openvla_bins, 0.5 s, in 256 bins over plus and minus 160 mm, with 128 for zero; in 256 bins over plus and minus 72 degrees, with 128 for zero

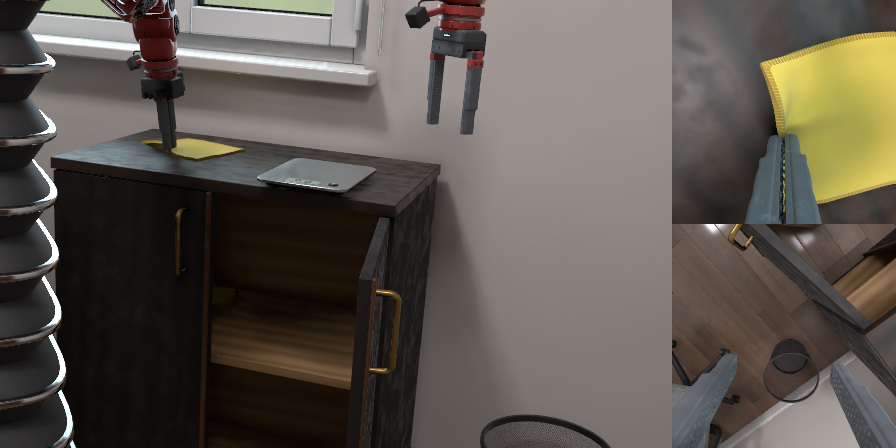R 172 -156 1349, -7 96 26, -46 -26 85, 80. L -333 -163 1776, 3 91 41, 56 -36 75, 1. Camera 1144, 7 -96 -27

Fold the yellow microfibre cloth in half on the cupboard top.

128 128 128 128 128 128 255 118 141 64 129 107 123 0
